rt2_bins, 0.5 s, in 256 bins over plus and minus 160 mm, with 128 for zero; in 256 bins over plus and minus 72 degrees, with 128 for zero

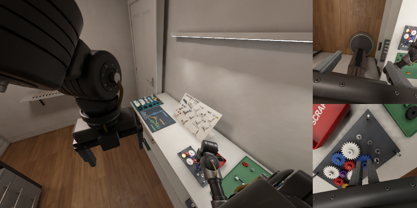R 334 -440 58, 0 0 -100, -91 41 0, 13. L 317 -1 537, 0 0 -100, 0 -100 0, 110. Base. Head -23 34. Camera 132 -35 799, 76 -32 -57, -39 -92 0

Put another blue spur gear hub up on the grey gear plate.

0 128 128 124 128 128 129 255 128 128 128 128 128 128 0 128 128 128 128 128
